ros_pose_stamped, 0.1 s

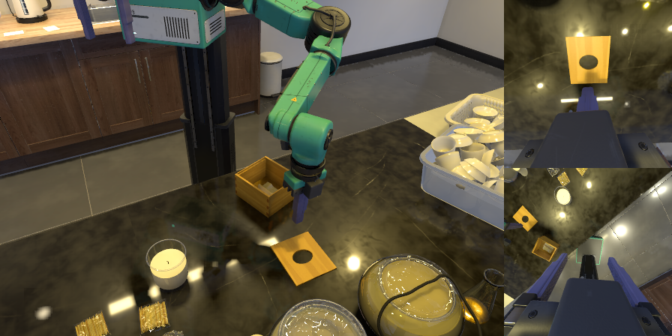R 387 53 467, 0 0 -100, 0 -100 0, 80. L 391 452 97, -2 -5 -100, 74 -67 1, 0. Camera 951 527 673, -75 -25 -62, -31 95 0
right_pose: {position: {x: 0.3867, y: 0.0533, z: 0.4671}, orientation: {x: -1.000, y: 0.000, z: 0.000, w: 0.000}}
right_gripper: {position: 0.0800}
left_pose: {position: {x: 0.3907, y: 0.4523, z: 0.0967}, orientation: {x: 0.914, y: 0.405, z: -0.019, w: 0.016}}
left_gripper: {position: 0.0000}

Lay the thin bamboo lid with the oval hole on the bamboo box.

right_pose: {position: {x: 0.3873, y: 0.0537, z: 0.4668}, orientation: {x: -1.000, y: 0.000, z: 0.000, w: 0.000}}
left_pose: {position: {x: 0.4136, y: 0.4711, z: 0.0612}, orientation: {x: 0.925, y: 0.381, z: -0.006, w: 0.004}}
